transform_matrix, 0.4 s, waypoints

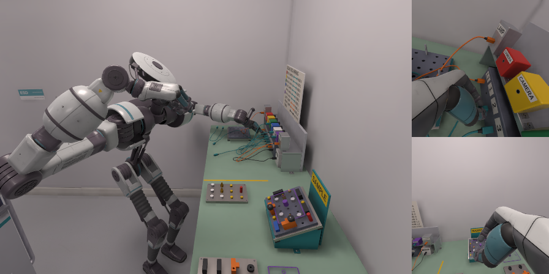R 494 -205 524, 11 62 -78, 95 15 26, 9, tips 21 37 153, 23 79 155, 9 54 92. L 395 796 53, 74 24 -62, 53 -78 33, 0, tips 22 -45 153, 24 -72 155, 9 -56 79. Base. Camera 1070 -854 786, -55 74 -40, 81 58 -4
right matrix: -0.276 0.955 0.111 0.494 0.770 0.151 0.620 -0.205 0.575 0.256 -0.777 0.524; gripper: 0.009; thumb: 0.021 0.037 0.153; index: 0.023 0.079 0.155; middle: 0.009 0.054 0.092
left matrix: 0.407 0.530 0.744 0.395 0.577 -0.781 0.241 0.796 0.708 0.331 -0.624 0.053; gripper: 0.000; thumb: 0.022 -0.045 0.153; index: 0.024 -0.072 0.155; middle: 0.009 -0.056 0.079
base: 0.000 0.000 0.000

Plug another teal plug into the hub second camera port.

right matrix: -0.275 0.955 0.110 0.495 0.770 0.151 0.619 -0.205 0.575 0.255 -0.777 0.524; thumb: 0.021 0.036 0.153
left matrix: 0.408 0.527 0.746 0.402 0.575 -0.783 0.238 0.799 0.709 0.332 -0.622 0.053; thumb: 0.026 -0.067 0.145; index: 0.028 -0.049 0.146; middle: 0.009 -0.055 0.079
